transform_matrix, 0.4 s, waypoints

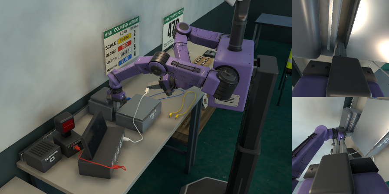R 446 81 255, 94 -3 -34, -33 -33 -88, 3. L 633 117 84, 1 0 -100, -98 19 -1, 0. Base. Camera 57 1349 992, 26 -81 -52, -95 -32 1
right matrix: 0.083 -0.329 0.941 0.446 -0.942 -0.334 -0.034 0.081 0.326 -0.883 -0.338 0.255; gripper: 0.003
left matrix: -0.190 -0.982 0.009 0.633 -0.982 0.190 0.002 0.117 -0.004 -0.009 -1.000 0.084; gripper: 0.000
base: 0.000 0.000 0.000

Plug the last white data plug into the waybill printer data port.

right matrix: 0.083 -0.328 0.941 0.445 -0.942 -0.334 -0.034 0.081 0.326 -0.884 -0.337 0.255; gripper: 0.000
left matrix: -0.191 -0.982 -0.001 0.617 -0.982 0.191 -0.002 0.120 0.002 0.001 -1.000 0.079
